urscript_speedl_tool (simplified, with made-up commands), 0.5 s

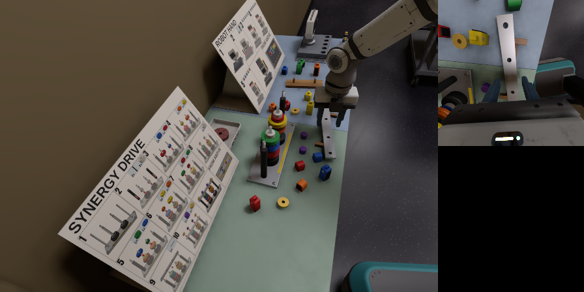R 277 592 608, 0 100 -1, 98 0 -19, 46. Camera 638, -9 73 67, 99 12 0

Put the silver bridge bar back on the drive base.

speedl(in_tool([0.004, 0.000, 0.034, 0.00, 0.00, 0.00]), a=5)
rq_move(147)
